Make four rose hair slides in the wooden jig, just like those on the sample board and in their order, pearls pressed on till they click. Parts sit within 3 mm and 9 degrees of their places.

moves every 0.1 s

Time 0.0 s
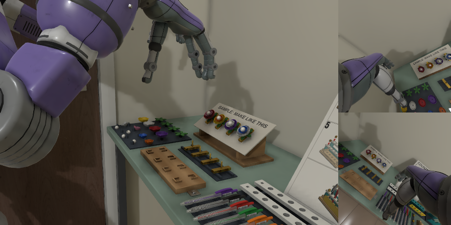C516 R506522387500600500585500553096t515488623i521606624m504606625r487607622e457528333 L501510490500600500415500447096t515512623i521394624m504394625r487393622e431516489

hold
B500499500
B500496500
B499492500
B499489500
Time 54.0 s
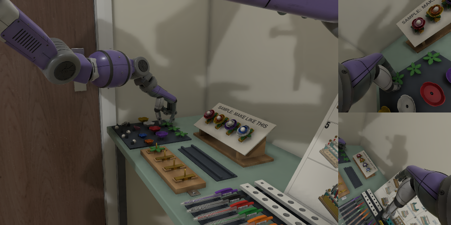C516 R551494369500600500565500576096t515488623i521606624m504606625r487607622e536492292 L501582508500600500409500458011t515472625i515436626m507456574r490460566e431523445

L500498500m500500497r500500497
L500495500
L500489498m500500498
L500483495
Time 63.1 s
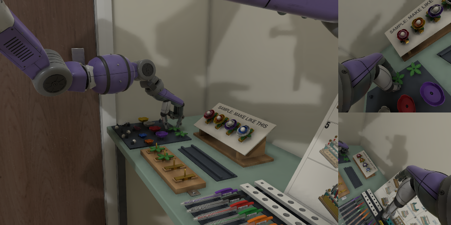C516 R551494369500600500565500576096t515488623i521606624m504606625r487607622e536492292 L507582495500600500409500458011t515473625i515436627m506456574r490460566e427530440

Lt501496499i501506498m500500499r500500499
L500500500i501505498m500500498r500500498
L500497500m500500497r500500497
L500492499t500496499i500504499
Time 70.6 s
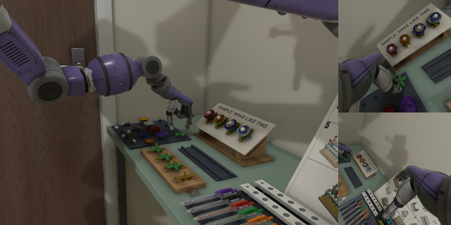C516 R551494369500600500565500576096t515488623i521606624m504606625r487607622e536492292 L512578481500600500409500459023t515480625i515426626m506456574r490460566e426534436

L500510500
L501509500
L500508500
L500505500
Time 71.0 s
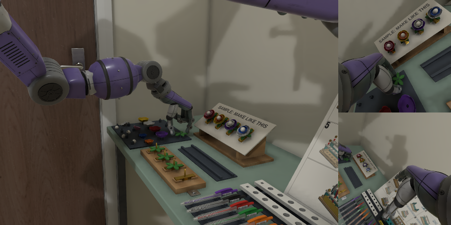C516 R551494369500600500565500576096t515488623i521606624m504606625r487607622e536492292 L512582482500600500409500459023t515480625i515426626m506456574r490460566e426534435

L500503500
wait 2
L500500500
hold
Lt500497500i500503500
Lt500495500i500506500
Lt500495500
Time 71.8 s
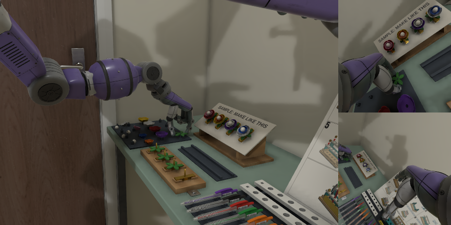C516 R551494369500600500565500576096t515488623i521606624m504606625r487607622e536492292 L512582482500600500409500459019t515477625i515429626m506456574r490460566e426534435

Lt500495500i500506500
Lt500495500i500506500
Lt500495500i500506500
Lt500495500i500506500
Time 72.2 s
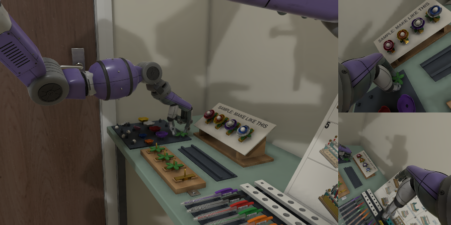C516 R551494369500600500565500576096t515488623i521606624m504606625r487607622e536492292 L512582482500600500409500459012t515473625i515435626m506456574r490460566e426534435

Lt500497499i500505499m500500499
Lm500500498r500500498
L500497500m500500497
L500492499i501503499r500500498
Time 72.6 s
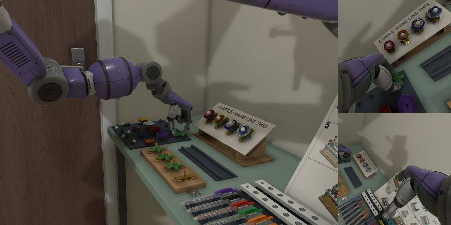C516 R551494369500600500565500576096t515488623i521606624m504606625r487607622e536492292 L512581481500600500409500459011t515473625i515436626m506456572r490460564e426534435

L500485497
L500481493
L500479482
L500481470
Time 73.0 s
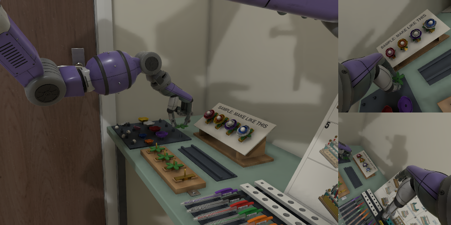C516 R551494369500600500565500576096t515488623i521606624m504606625r487607622e536492292 L512575478500600500409500459012t515473625i516436626m506456571r490460563e424535435

L500486460
L501492454
L501496450
L501499451
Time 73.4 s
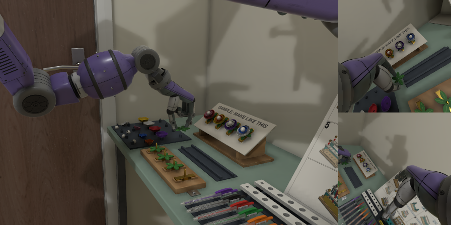C516 R551494369500600500565500576096t515488623i521606624m504606625r487607622e536492292 L512570456500600500409500459011t515473625i516436626m506456571r490460563e421540429

L500500451
L500500450
L500500450
L501500451
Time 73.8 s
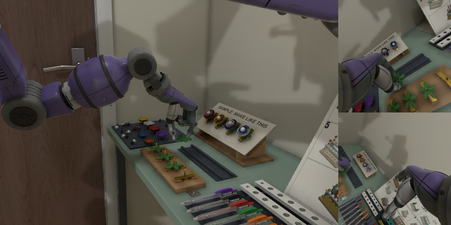C516 R551494369500600500565500576096t515488623i521606624m504606625r487607622e536492292 L512570435500600500409500459011t515473625i516436626m506456571r490460563e419546420

L501501452
L500502451
L500502455t502496499i500503499m500500499r500500499
L501503460e502504485
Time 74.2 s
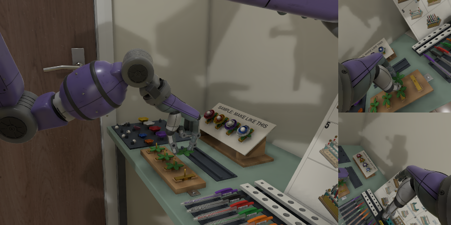C516 R551494369500600500565500576096t515488623i521606624m504606625r487607622e536492292 L512571415500600500409500459011t515473624i516436626m506456571r490460563e420550410

L501506469e501501496
L500508477e499501498
L500509487e498502497
L500507495t499497499
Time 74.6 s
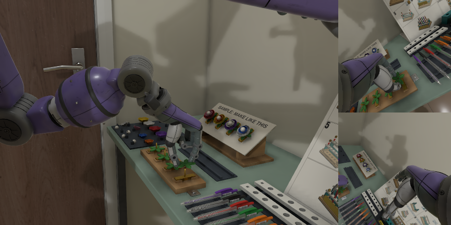C516 R551494369500600500565500576096t515488623i521606624m504606625r487607622e536492292 L512574406500600500409500459011t516472624i515436626m506456571r490460563e420550408

hold
hold
hold
L500501501
L500503501
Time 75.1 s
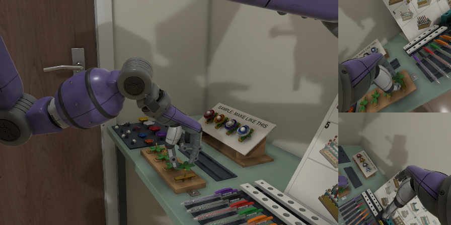C516 R551494369500600500565500576096t515488623i521606624m504606625r487607622e536492292 L512575406500600500409500459011t515473624i515436626m506456571r490460563e419550408

L500504501
L500505501500501501500
L500506501
L501506500
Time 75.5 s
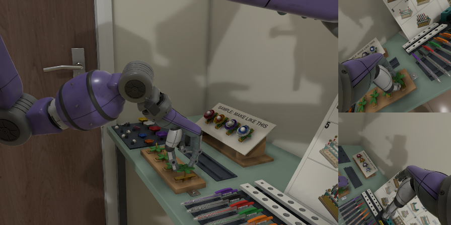C516 R551494369500600500565500576096t515488623i521606624m504606625r487607622e536492292 L512577407499600500408499460011t515473624i515436626m506456571r490460563e419550408

L500506500
L500505500
L500503500
L500502500
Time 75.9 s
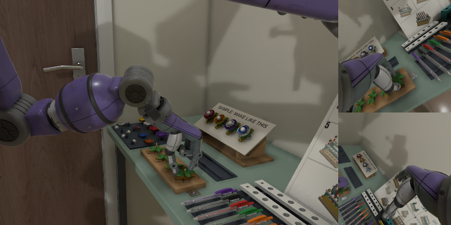C516 R551494369500600500565500576096t515488623i521606624m504606625r487607622e536492292 L512579407499600500408499460011t515473624i515436626m506456571r490460563e418551408

hold
L500501500
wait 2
Lt500498500i500502500
Lt500499500i500501500
Lt500501500i500499500
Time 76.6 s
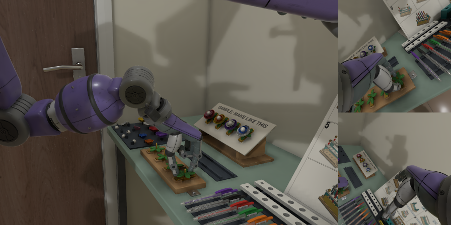C516 R551494369500600500565500576096t515488623i521606624m504606625r487607622e536492292 L512579407499600500408499460012t515473624i515436626m506456571r490460563e418551407

Lt500501500
Lt500502500i500498500
Lt500503500i500497500
Lt500506500i500492500m500500501r500500501
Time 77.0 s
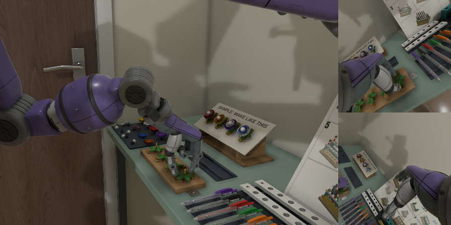C516 R551494369500600500565500576096t515488623i521606624m504606625r487607622e536492292 L512579407499600500408499460016t515476624i516433626m506456571r490460563e418551407

Lt500511500i499488500m500500502r500500502
Li499489500m500500502r500500502
Lt500505500m500500502r500500502
Lm500500502
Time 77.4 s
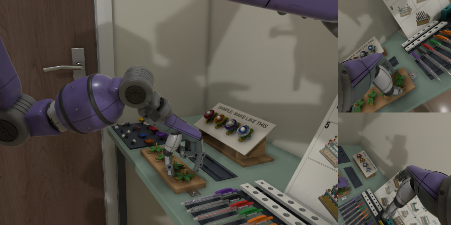C516 R551494369500600500565500576096t515488623i521606624m504606625r487607622e536492292 L512579407499600500408499460032t515485624i515421626m506456573r490460565e418551407

Lr500500501
L500499500
L500494500
L499488501
L498484507
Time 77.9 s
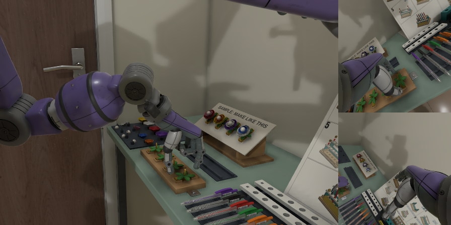C516 R551494369500600500565500576096t515488623i521606624m504606625r487607622e536492292 L512577407499600500408499460032t515486624i515421626m506456574r490460566e419551408

L496483516
L493486528
L489490539500499500500
L488495546
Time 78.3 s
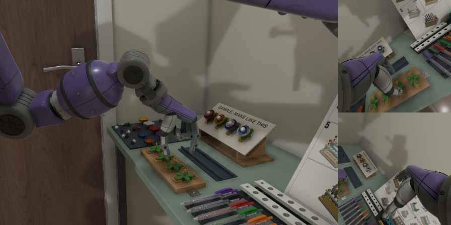C516 R551494369500600500565500576096t515488623i521606624m504606625r487607622e536492292 L509571418499600500409499459032t515486624i515421626m506456574r490460566e417548414

L487498548
L487499549
L487500548
L487500548
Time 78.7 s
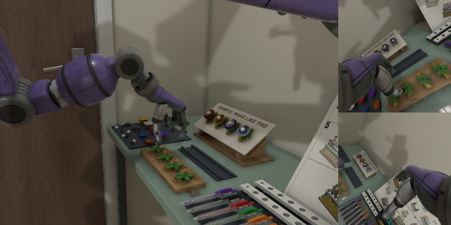C516 R551494369500600500565500576096t515488623i521606624m504606625r487607622e536492292 L504570439499600500409499459032t515486624i515421626m506456574r490460566e411544424

L488500547
L487500549501499499500
L487500549
L487500548
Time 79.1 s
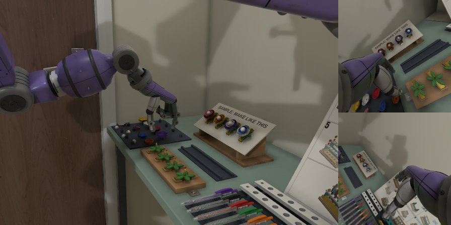C516 R551494369500600500565500576096t515488623i521606624m504606625r487607622e536492292 L498570460500600500409500458032t515486624i515421626m506456574r490460566e406539432

L487501548
L488503545
L489505540
L491508533500499500500
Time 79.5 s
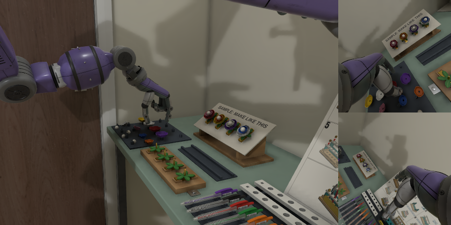C516 R551494369500600500565500576096t515488623i521606624m504606625r487607622e536492292 L493571479500600500409500459032t515486624i515421626m506456574r490460566e405533439

L493510525
L496512514
L498510505
L500506501
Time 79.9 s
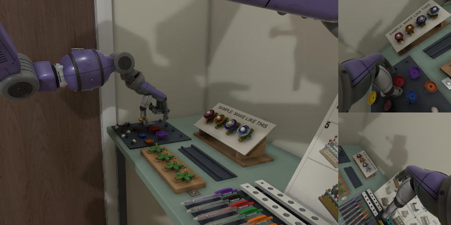C516 R551494369500600500565500576096t515488623i521606624m504606625r487607622e536492292 L492576486500600500409500458032t515486624i515421626m506456574r490460566e406532440

hold
hold
hold
L500502500
L500505500
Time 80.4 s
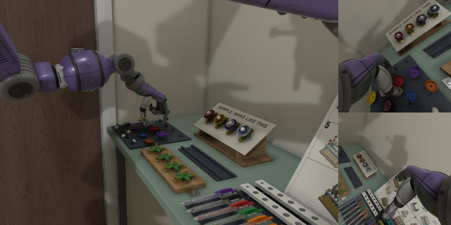C516 R551494369500600500565500576096t515488623i521606624m504606625r487607622e536492292 L492577486500600500409500458032t515486624i515421626m506456574r490460566e406533440

L500506500
L500506499
L500505499
L500504500
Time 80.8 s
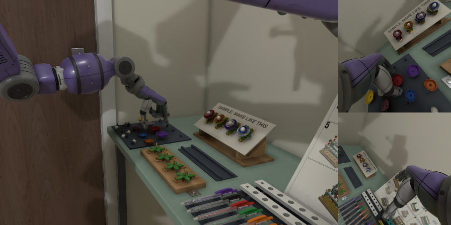C516 R551494369500600500565500576096t515488623i521606624m504606625r487607622e536492292 L492579486500600500409500458032t515486624i515421626m506456574r490460566e406533439

L500503500
L501502500
hold
hold
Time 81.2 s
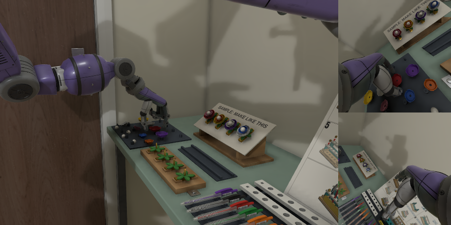C516 R551494369500600500565500576096t515488623i521606624m504606625r487607622e536492292 L492580486500600500409500458032t515486624i515421626m506456574r490460566e406533439

hold
Lt500495500i500506500
hold
Lt500495500i500506500
Lt500496500i500507500
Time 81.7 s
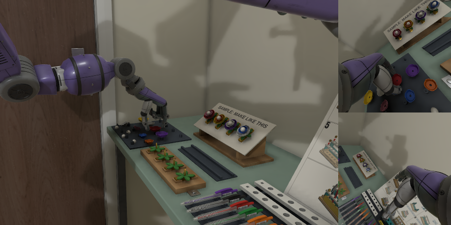C516 R551494369500600500565500576096t515488623i521606624m504606625r487607622e536492292 L492580486500600500409500458024t515480624i515427626m506456574r490460566e406533439

Lt500496500i500507500
Lt500499500
Li500503499
Lm500500499r500500499
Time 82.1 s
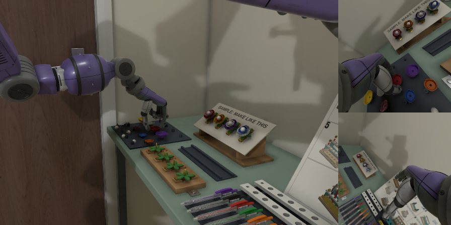C516 R551494369500600500565500576096t515488623i521606624m504606625r487607622e536492292 L492580486500600500409500458022t515480625i515430626m506456574r490460566e406533439

L499499500
L499496500
L500490498m500500499
L501484494t500498500i500502500
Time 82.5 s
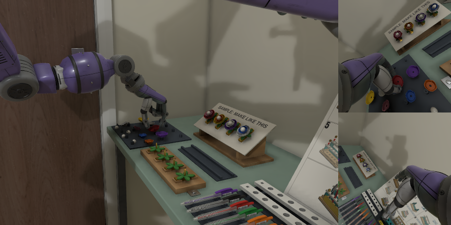C516 R551494369500600500565500576096t515488623i521606624m504606625r487607622e536492292 L492577486500600500409500458020t515479624i515432625m506456573r490460565e406533439

L501483486t500497500m500500501r500500501
L502484476t500494500i500505500
L503488466
L503492458500501500500t500495500i500505500
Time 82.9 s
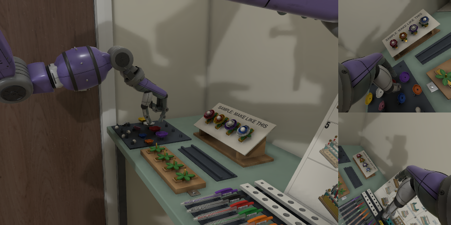C516 R551494369500600500565500576096t515488623i521606624m504606625r487607622e536492292 L493571474500600500409500458012t515474624i515437625m507456574r490460566e403534438

L503497455t500495500i501505500
L504499453t500495500i501505500
L504500456t500495500i501505500
L503501461t500495500i500505500
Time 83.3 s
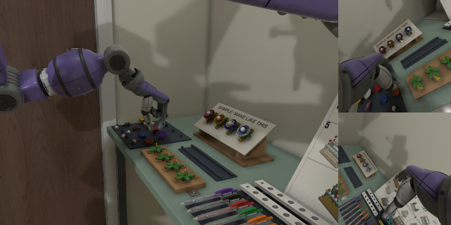C516 R551494369500600500565500576096t515488623i521606624m504606625r487607622e536492292 L494570455500600501409500458003t515467625i516443626m506456574r490460566e400539431

L503502467t500495500i500505500
L502502473t500495500i501505500
L502503482t500495500i501504500
L501505491t500495500
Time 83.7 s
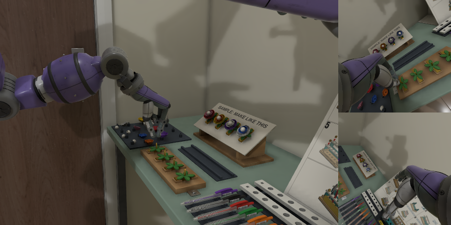C516 R551494369500600500565500576096t515488623i521606624m504606625r487607622e536492292 L495571445500600500409500458000t515462625i517448626m506456574r490460566e400542427

L500505497t500495500
Lt500498499i500503499
Lt500498499m500500499r500500499
hold
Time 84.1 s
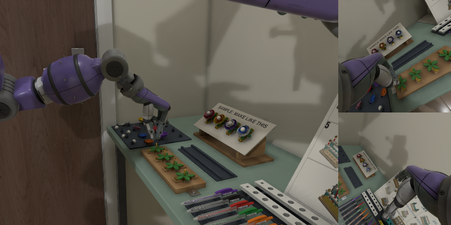C516 R551494369500600500565500576096t515488623i521606624m504606625r487607622e536492292 L495572445500600500409500458000t515461625i517450625m506456574r490460566e400542426

hold
Li500501500
hold
Lt500496499
L500497501t500500499i500499501
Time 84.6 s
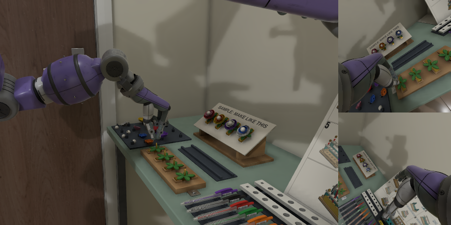C516 R551494369500600500565500576096t515488623i521606624m504606625r487607622e536492292 L495572445500600500409500458000t515461625i517448626m506456573r490460565e400542426

L500493503t500511501i499487502m500500501r500500501
L499493511t500522500i498476501
L498497521t500522500i498474500
L498500532i499482498
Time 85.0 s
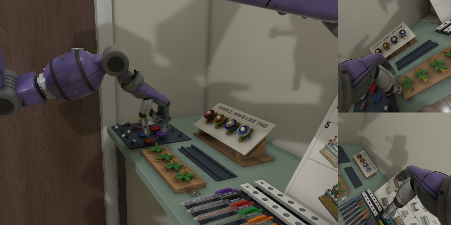C516 R551494369500600500565500576096t515488623i521606624m504606625r487607622e536492292 L494570449500600500409500458022t515479625i515428627m507456574r490460566e400541429

L497500540i500493498
L496500545
L496500547
L496502547
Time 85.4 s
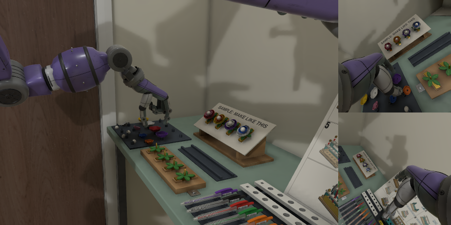C516 R551494369500600500565500576096t515488623i521606624m504606625r487607622e536492292 L493570471500600500409500458032t515486625i515421625m507456574r490460566e401536436

L496504545
L497507537
L498509528
L499511518
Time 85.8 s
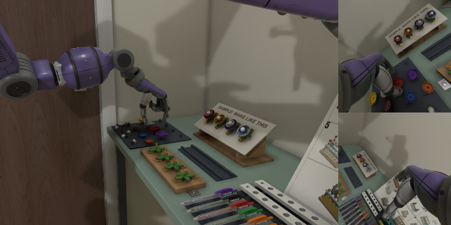C516 R551494369500600500565500576096t515488623i521606624m504606625r487607622e536492292 L492574485500600500409500458032t515486625i515421625m507456574r490460566e405532440

L499512508
L500508502
hold
hold
hold
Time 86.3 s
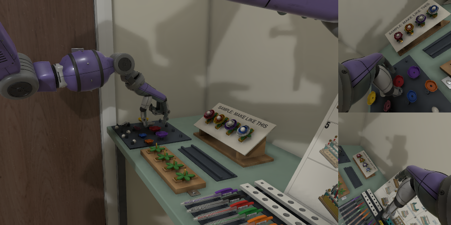C516 R551494369500600500565500576096t515488623i521606624m504606625r487607622e536492292 L492576486500600500409500458032t515486625i515421625m507456574r490460566e405532440

L500502500
L500505500500499500500
L500506500
L500506500
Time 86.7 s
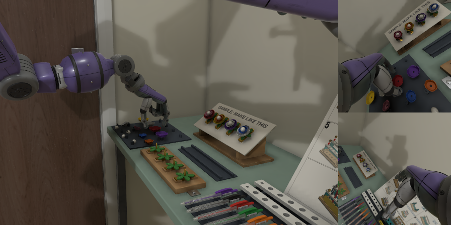C516 R551494369500600500565500576096t515488623i521606624m504606625r487607622e536492292 L492578486500600500409500458032t515486625i515421625m507456574r490460566e406533440

L500506500
L500505500
L500503500
L500502500
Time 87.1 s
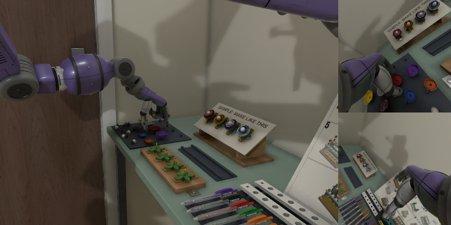C516 R551494369500600500565500576096t515488623i521606624m504606625r487607622e536492292 L492580486500600500409500458032t515486625i515421625m507456574r490460566e406533439

hold
hold
hold
Lt500494500i500505500
hold
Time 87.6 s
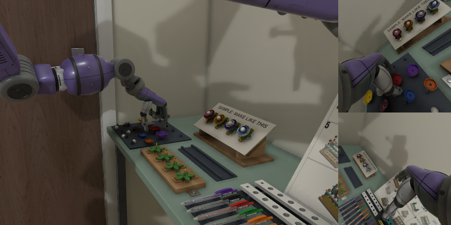C516 R551494369500600500565500576096t515488623i521606624m504606625r487607622e536492292 L492580486500600500409500458028t515483625i515424625m507456574r490460566e406533439

Lt500494500i500505500
Lt500495500i500505500
Lt500495500i500505500
Lt500500499i500501500
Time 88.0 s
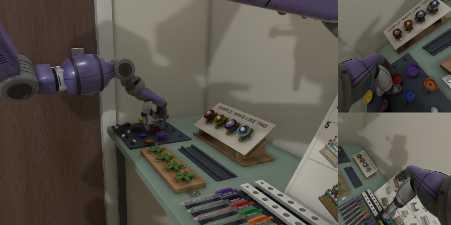C516 R551494369500600500565500576096t515488623i521606624m504606625r487607622e536492292 L492580486500600500409500458021t515478625i515428626m507456574r490460566e406533439

Lt500499499i500501499
Lm500500499r500500499
Lt500498500i500502500
hold
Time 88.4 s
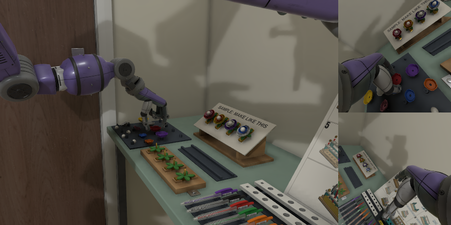C516 R551494369500600500565500576096t515488623i521606624m504606625r487607622e536492292 L492580486500600500409500458022t515478624i515427625m507456573r490460565e406533439

Lm500500499
hold
Lr500500499
hold
L500498500
L500495500
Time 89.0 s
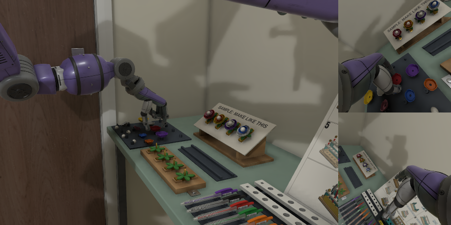C516 R551494369500600500565500576096t515488623i521606624m504606625r487607622e536492292 L492580486500600500409500458021t515478624i515428626m507456572r490460564e406533439

L500491500
L500490500
L500491500
L500495500
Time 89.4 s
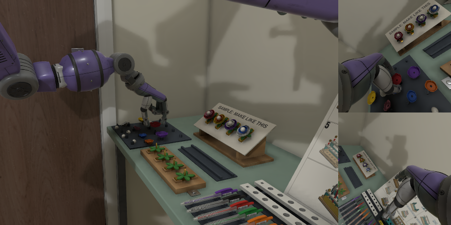C516 R551494369500600500565500576096t515488623i521606624m504606625r487607622e536492292 L492576486500600500409500458021t515478624i515428626m507456572r490460564e405532440

hold
hold
hold
L500495498
L500491494
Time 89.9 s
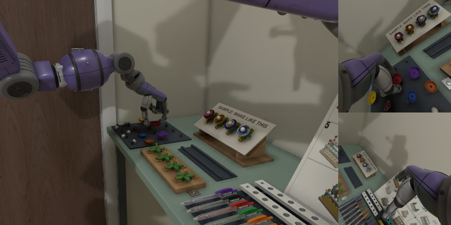C516 R551494369500600500565500576096t515488623i521606624m504606625r487607622e536492292 L492575486500600500409500458021t515478624i515428626m507456572r490460564e405532440

L501489485
L502490476
L503493465
L503495458
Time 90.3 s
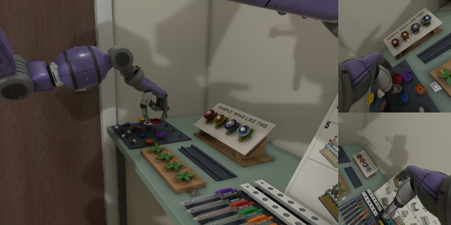C516 R551494369500600500565500576096t515488623i521606624m504606625r487607622e536492292 L492571476500600501409500457021t515478624i515428626m507456572r490460564e402534438

L503498453
L504500452
L504501454
L504501459
